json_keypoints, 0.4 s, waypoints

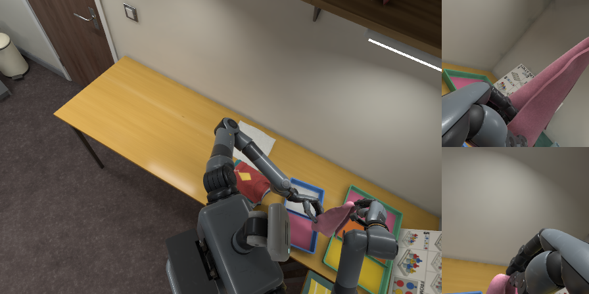R 519 -46 1273, 13 39 -91, 94 25 24, 0, tips 15 48 120, 24 56 125, 6 53 124, -13 49 121. L 484 -19 1049, -3 -98 -17, -100 3 0, 11, tips 17 -32 123, 25 -59 125, 6 -60 125, -14 -59 121. Base. Camera -136 -54 2115, 29 42 -86, 91 -40 11
{"right": {"points": [503.2, -93.5, 1382.4, 509.7, -49.0, 1270.7, 528.5, -44.0, 1275.6], "thumb": [14.8, 48.3, 120.3], "index": [24.3, 55.6, 124.6], "middle": [5.6, 52.6, 123.5], "ring": [-12.7, 49.1, 121.3]}, "left": {"points": [487.9, 98.7, 1070.0, 468.5, -18.9, 1049.2, 499.6, -19.9, 1049.2], "thumb": [17.2, -32.2, 123.5], "index": [24.6, -59.4, 124.6], "middle": [5.6, -60.1, 124.5], "ring": [-13.6, -59.1, 121.1]}, "base": [0.0, 0.0, 0.000]}

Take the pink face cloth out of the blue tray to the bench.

{"right": {"points": [502.8, -93.6, 1382.8, 509.3, -49.0, 1271.1, 528.0, -44.0, 1275.9], "thumb": [21.8, 74.6, 104.1], "index": [22.4, 34.3, 114.2], "middle": [5.6, 43.3, 118.7], "ring": [-12.8, 49.1, 121.3]}, "left": {"points": [487.9, 99.1, 1070.2, 474.0, -18.7, 1049.4, 494.0, -19.4, 1049.4], "thumb": [17.2, -36.8, 123.1], "index": [24.5, -55.2, 124.4], "middle": [5.6, -54.4, 124.2], "ring": [-13.5, -53.8, 121.1]}}
